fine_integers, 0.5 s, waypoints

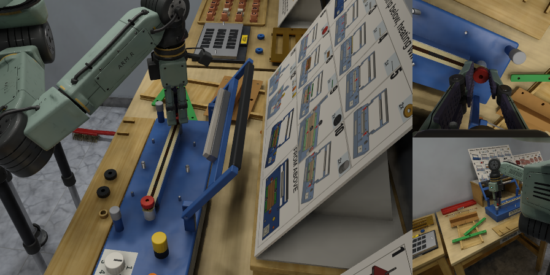R 600 -101 115, 0 -1 -100, -36 93 0, 22. Base. Camera 793 -821 660, -13 76 -64, 99 14 -4
60026,-10075,11469,5740,-30873,82,2245,0,0,0

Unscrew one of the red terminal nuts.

60064,-10044,11456,5734,-30880,97,3565,37,56,1
